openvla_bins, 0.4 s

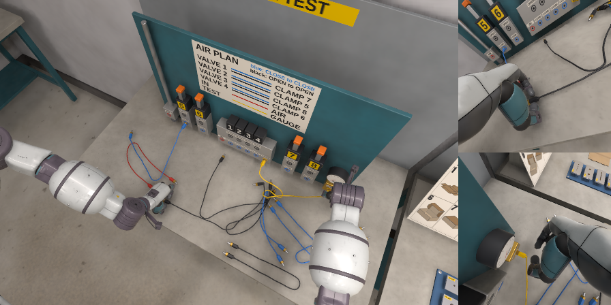R 377 177 1077, -28 -1 96, 78 58 23, 9, tips 24 37 133, 26 79 136, 9 55 93. L -257 204 1203, 5 42 90, -35 86 -38, 8, tips 24 -38 133, 27 -78 136, 8 -55 93. Base. Camera 1949, -3 -47 -88

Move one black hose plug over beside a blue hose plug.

128 128 128 128 128 128 19 128 128 128 128 128 128 128 128 128 128 128 128 128 128 128 1 128 128 128 128 132 128 128 128 128 128 128 128
